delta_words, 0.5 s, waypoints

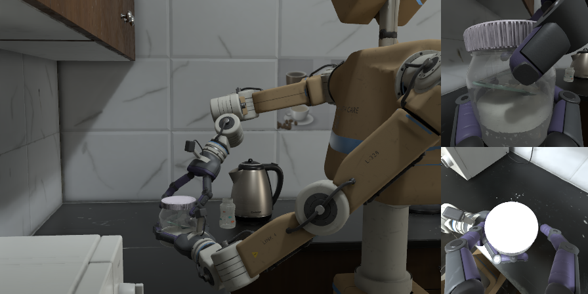R -97 279 1115, -51 72 -48, -68 1 73, 94, tips 0 -55 146, 0 55 147. L -111 327 1139, -50 -14 86, 87 0 50, 60, tips 0 40 145, 0 -36 145. Camera 485, 0 12 99, 100 0 0

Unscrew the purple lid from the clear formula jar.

R right 3 up 27 near 6 tipaway 22 tipright 24t500500500 L left 1 near 1 tipaway 0 close 15t500472494i500538488
